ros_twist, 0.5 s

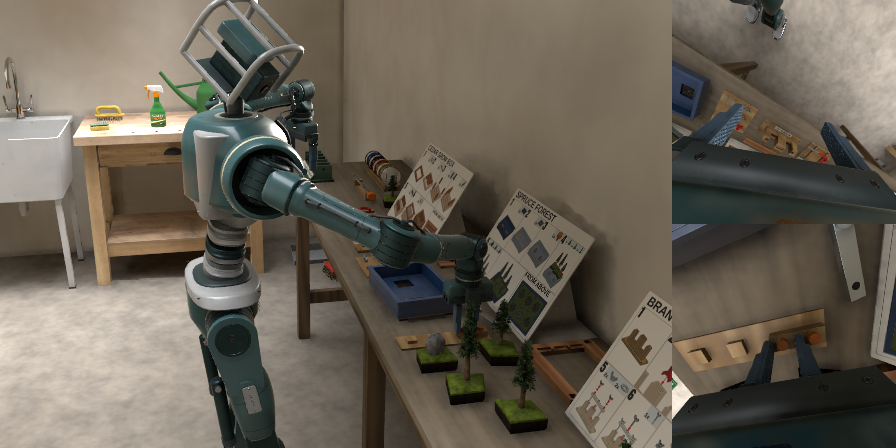R 525 -267 34, 0 0 -100, 100 -9 0, 30. L 269 329 315, 0 0 -100, -29 96 0, 110. Base. Camera -241 -1736 877, 27 90 -34, 96 -28 0

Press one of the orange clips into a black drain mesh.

right_twist: {linear: {x: 0.000, y: 0.000, z: -0.001}, angular: {x: 0.00, y: 0.00, z: 0.00}}
right_gripper: {position: 0.000}
left_twist: {linear: {x: 0.000, y: 0.000, z: 0.000}, angular: {x: 0.00, y: 0.00, z: 0.00}}
left_gripper: {position: 0.110}
cmd_vel: {linear: {x: 0.000, y: 0.000}, angular: {z: 0.000}}
